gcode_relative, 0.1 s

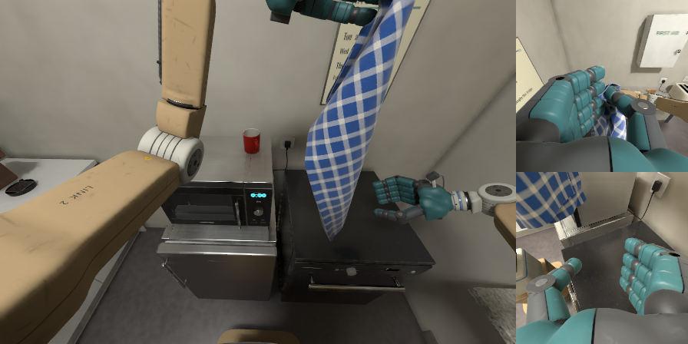R 534 -455 261, 38 75 -54, 89 -46 -1, 79, tips 0 -54 180, 43 51 183, 14 51 183, -14 51 183, -43 51 183. L 496 -174 828, 7 -98 -17, -100 -7 -1, 0, tips 0 16 181, 43 -5 184, 14 -5 184, -14 -5 184, -43 -5 184. Head 2 42. Camera 104 -4 794, 74 3 -67, 3 -100 0

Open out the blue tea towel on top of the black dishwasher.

T1 G91 G1 X0.0 Y0.0 Z0.0 A0.0 B0.0 C0.0 S80.4
T2 G91 G1 X0.0 Y0.0 Z0.0 A0.0 B0.0 C0.0 S0.2
